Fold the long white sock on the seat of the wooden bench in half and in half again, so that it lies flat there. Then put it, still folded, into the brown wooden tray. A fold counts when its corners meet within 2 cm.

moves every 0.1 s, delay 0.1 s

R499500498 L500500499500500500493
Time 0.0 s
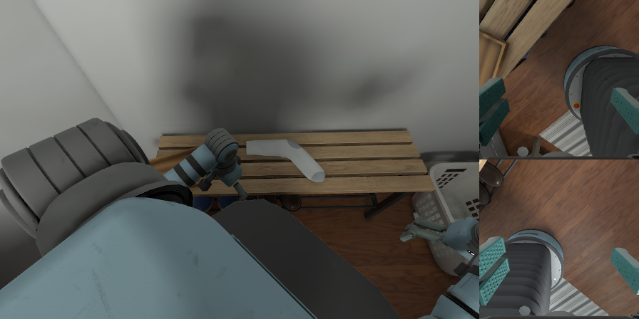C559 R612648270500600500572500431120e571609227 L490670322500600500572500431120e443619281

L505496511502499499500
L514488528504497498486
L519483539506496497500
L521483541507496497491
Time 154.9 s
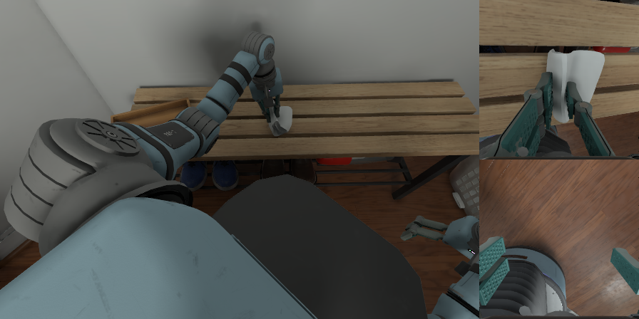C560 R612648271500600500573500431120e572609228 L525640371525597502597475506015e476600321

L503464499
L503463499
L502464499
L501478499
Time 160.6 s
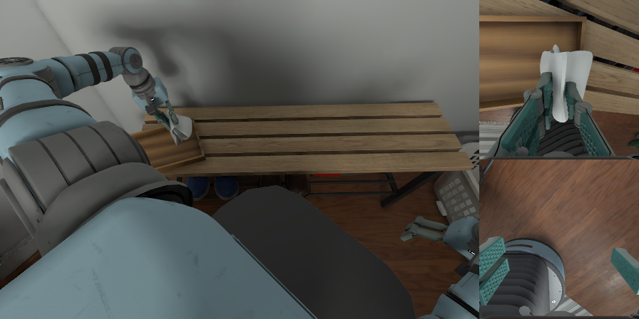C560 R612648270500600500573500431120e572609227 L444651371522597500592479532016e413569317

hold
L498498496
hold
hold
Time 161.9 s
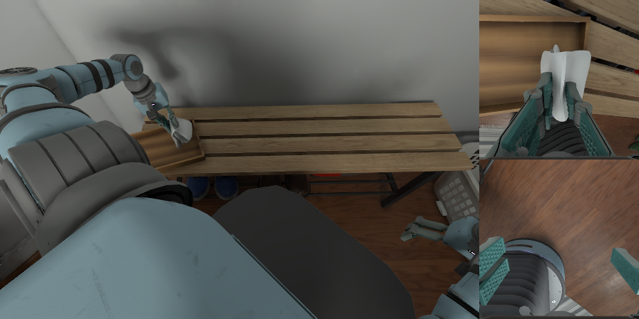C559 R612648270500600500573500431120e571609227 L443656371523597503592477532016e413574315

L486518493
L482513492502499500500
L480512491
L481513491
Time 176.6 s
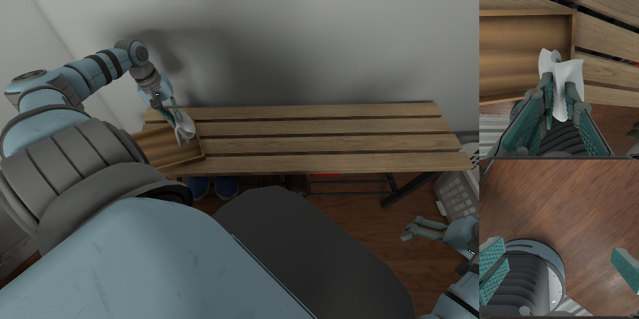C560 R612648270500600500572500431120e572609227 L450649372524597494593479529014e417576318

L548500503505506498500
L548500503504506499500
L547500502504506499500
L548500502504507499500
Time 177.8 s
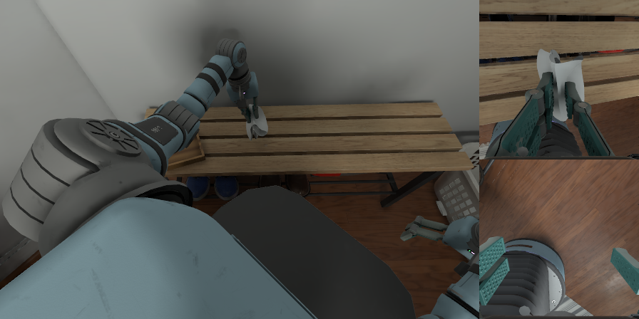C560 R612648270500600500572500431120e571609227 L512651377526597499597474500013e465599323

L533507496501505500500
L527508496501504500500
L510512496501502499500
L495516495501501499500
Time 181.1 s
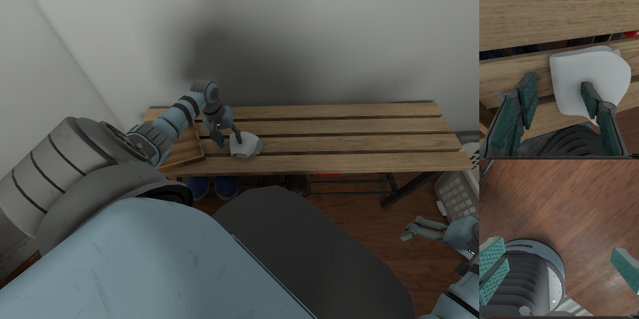C560 R612648270500600500572500431120e571609227 L491671368525597498596474493056e448605314

L506476500500498503503
L516482502500497508500
L526486503500495513504
L531487503500494515500
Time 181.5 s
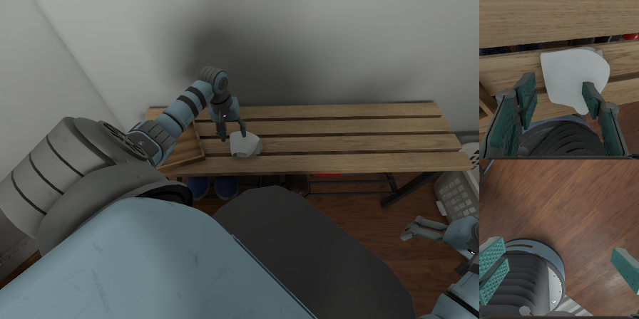C559 R612648270500600500572500431120e572609228 L495664369517599499599483496060e452605315

L529488503500494515500
L518492501501497509500
L507496498501499503500
hold
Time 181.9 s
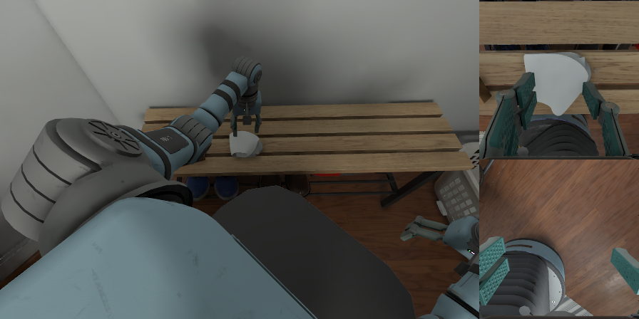C559 R612648270500600500573500431120e571609228 L505660370500600500600500503060e472604318

hold
hold
hold
L502504496501507503500
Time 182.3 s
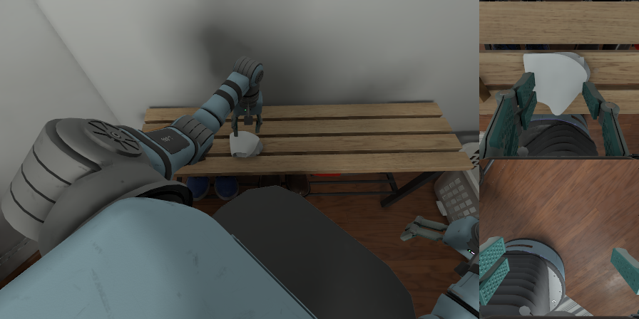C560 R612648270500600500572500431120e571609227 L505660370500600500600500503060e472604318

L506509494501513505500
L508512494501515506500
L507511494501514506500
L505511494501512505500
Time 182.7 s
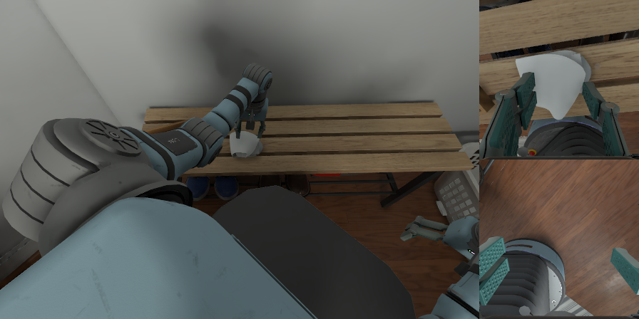C560 R612648270500600500572500431120e571609227 L508664369493600501599507485060e477604316

L504513494501509504500
L502514495501505502500
L500514497
L499514497
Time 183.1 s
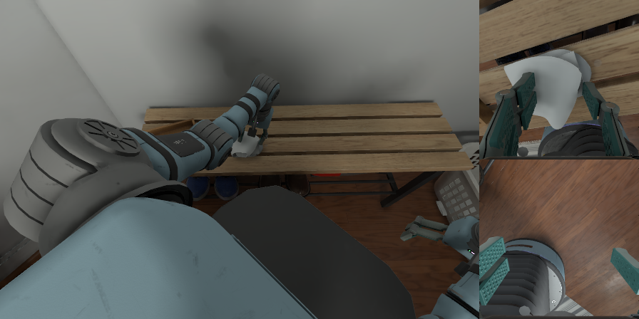C559 R612648270500600500573500431120e571609227 L510671368488599503596512474060e482604315

L499513497501500500488
L501506497
L503500498500500500490
L503499498500500499490
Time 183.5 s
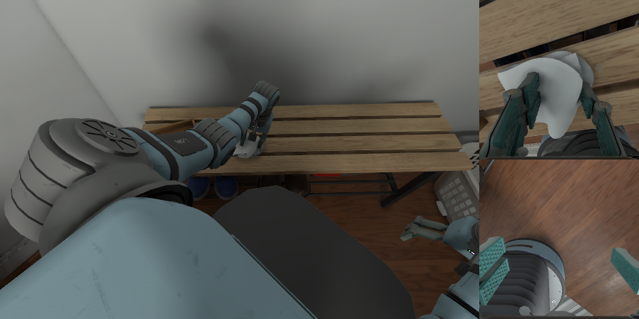C559 R612648271500600500572500431120e571609228 L511675368488599503596513473049e485602316

L503498498500500499490
L503498497501500500490
L503499497501500500490
L503500497500500499490
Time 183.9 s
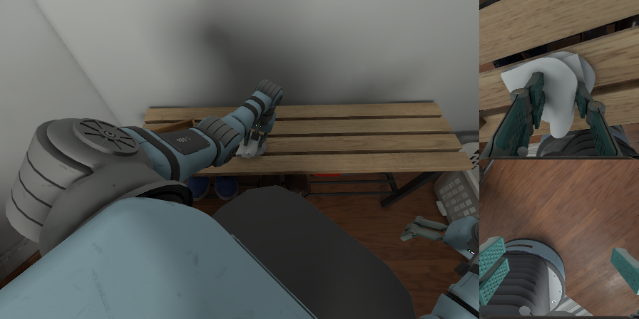C559 R612648270500600500572500431120e571609228 L512674368488599503596513473035e486602316

L503499497500500499490
L502499498500500500490
L501500498500500500490
L499500497500500500490
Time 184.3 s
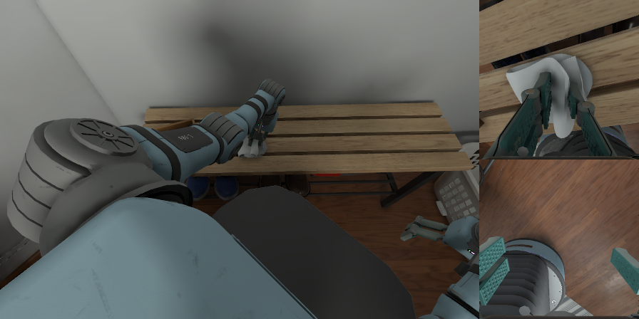C559 R612648271500600500572500431120e571609228 L514674369488599503595513473018e488600317

L498500496500500499493
L498500496500500499494
L498500496500500500495
L498501496500500500495
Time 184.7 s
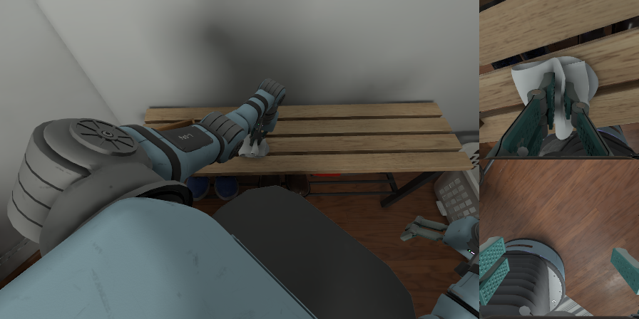C559 R612648271500600500572500431120e571609228 L514674369488599503595512473009e488600317

L498501496500500500495
hold
hold
L502493497504499504500
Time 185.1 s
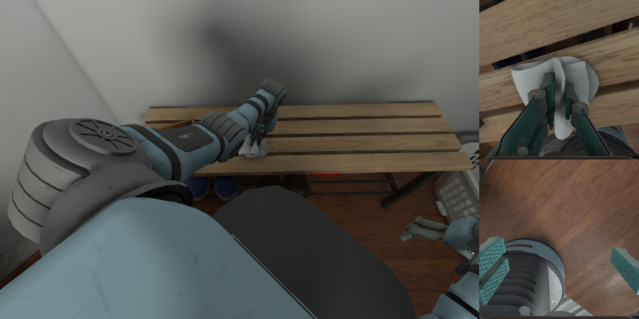C559 R612648271500600500572500431120e571609228 L514674369488599503595513473009e489599317

L505486497508498508500
L507485497510497509500
L508488497510497509500
L510491497509497507500
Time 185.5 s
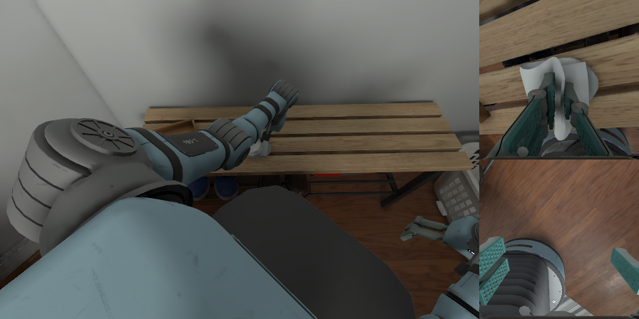C559 R612648270500600500572500431120e571609228 L517669369478597513594524478009e492601313

L510494497508498505500
L506496497506499503500
L500498497
hold
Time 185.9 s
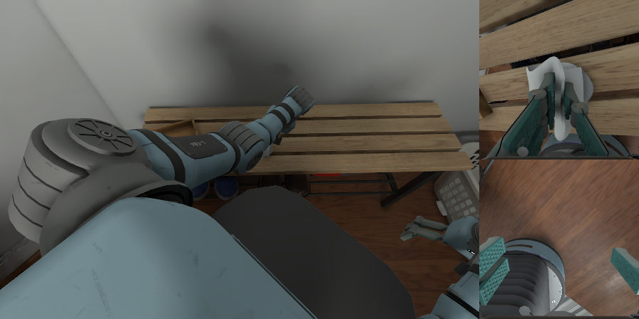C559 R612648270500600500573500431120e571609228 L521668369472593521593532482009e498600311

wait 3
L497499497
L496499497
hold
hold
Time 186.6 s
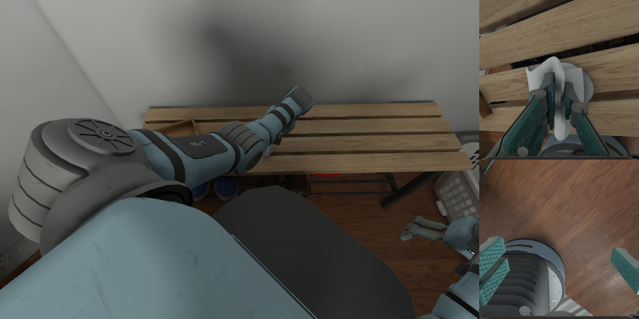C559 R612648270500600500572500431120e571609227 L521668369472593521593532482009e498600310

L497499497501499501500
hold
L500500497499500499500
L503502496497500498500
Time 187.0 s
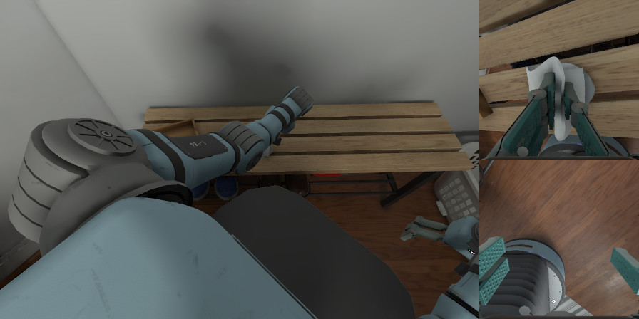C559 R612648270500600500572500431120e571609227 L521668369471593522593533483009e498600310

L503506495497501495500
L501510495499501491500
L499509496501501491500
L498505497
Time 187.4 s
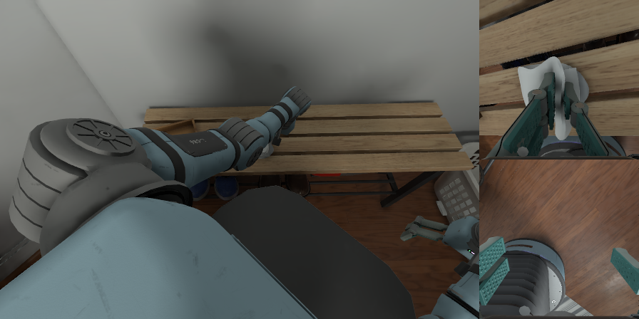C559 R612648270500600500573500431120e571609227 L522672369478596518595525481009e497600312

hold
hold
hold
L501500496499501498517
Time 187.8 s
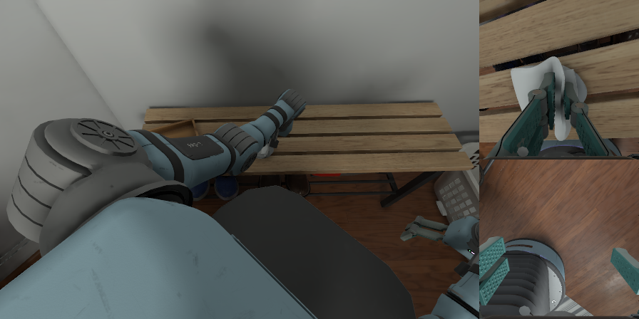C559 R612648271500600500572500431120e571609228 L523673369482596520596522480009e495602311

L505501495497502496537
L507502495495502492500
L507500496495501490524
L505491497
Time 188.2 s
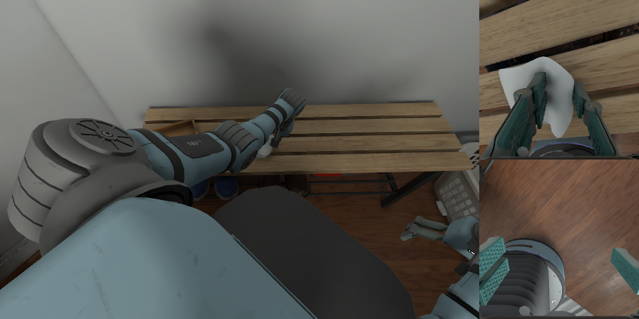C559 R612648271500600500573500431120e571609228 L525674368488598516596515478042e495601312

L502482497499500498500
L498480497499499499500
L493481498498497499507
L485484500497493497500
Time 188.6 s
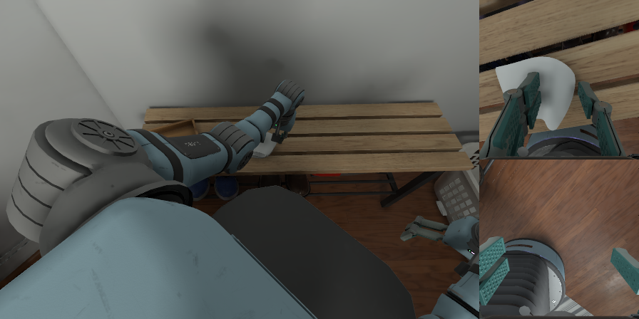C559 R612648270500600500572500431120e571609228 L527667368493599512597509478051e491602312

L476488502495490495505
L471489502494488493500
L471490502494488494500
L481494501496492496500
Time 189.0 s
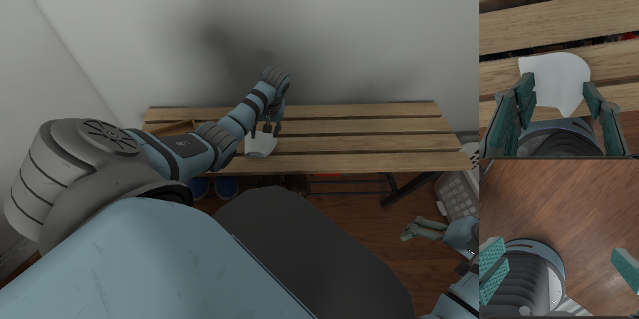C560 R612648270500600500572500431120e571609227 L519662368499600506600501490060e483604314

hold
hold
hold
L492508497499500494500
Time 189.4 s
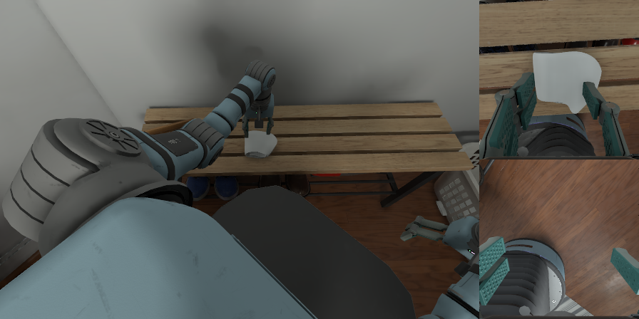C560 R612648270500600500572500431120e571609227 L514660369503600503600497497060e478604316

L485516496498499488503
L483518496498499486500
L485517497499500487500
L490516497499500491500
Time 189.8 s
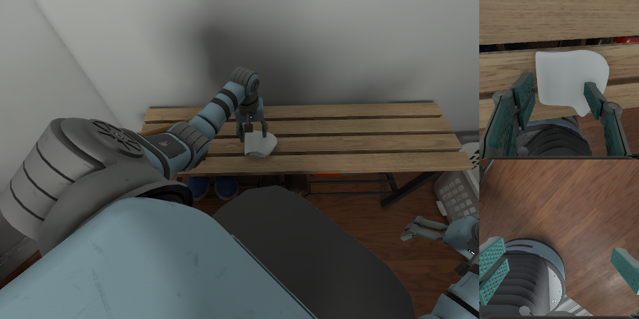C560 R612648270500600500573500431120e571609227 L510666368516599501599484498063e468607315

L494515497499499495500
L496514498
L498514498501500499500
L499514498
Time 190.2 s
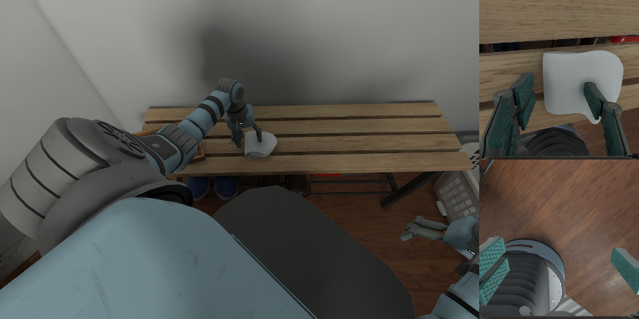C560 R612648270500600500572500431120e571609227 L507673368525597499597475499063e463607315

L499512498501500500489
L501506498
L504501498500500501478
L504500498
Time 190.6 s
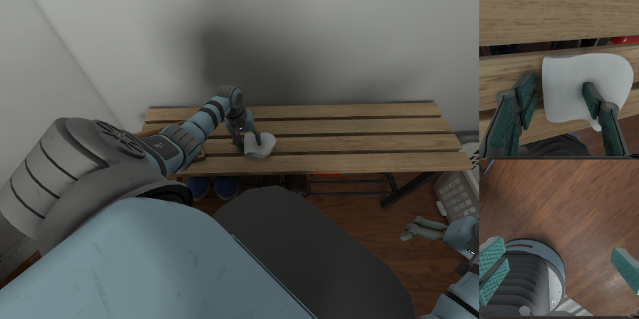C559 R612648271500600500572500431120e571609228 L508677368527596500596473498054e465607315

L503501498500499501490
L504501498500499501490
L504501498500500501490
L505501498500500501490
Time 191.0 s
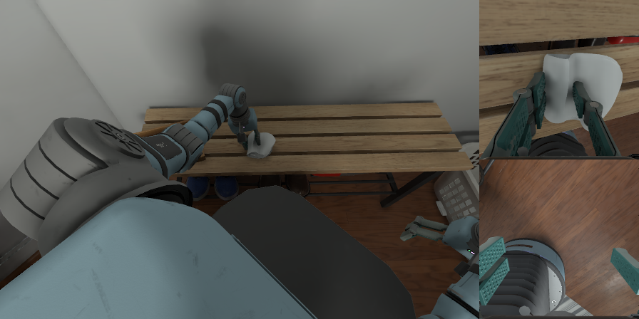C559 R612648271500600500573500431120e571609228 L510676368526596500596474499033e467607315

L505501498500500501490
L505501497500499501490
L505501497500499501490
L503501497
